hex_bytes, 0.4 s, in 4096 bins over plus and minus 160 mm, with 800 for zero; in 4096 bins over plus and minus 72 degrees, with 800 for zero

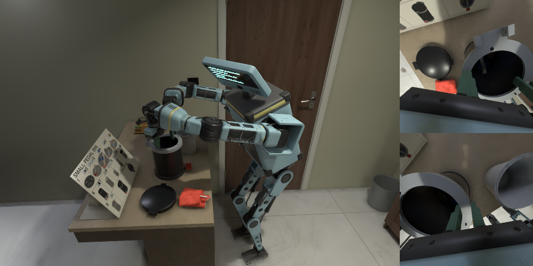R -183 683 1177, 0 100 -1, 45 1 89, 22. L -253 659 1038, 0 100 0, 46 0 89, 0. Base. Camera 1773, -2 50 87, 100 5 0

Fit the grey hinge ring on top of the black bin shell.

7F67FA7FF7F57FB7FEAB0800800800800800800FE2800800800
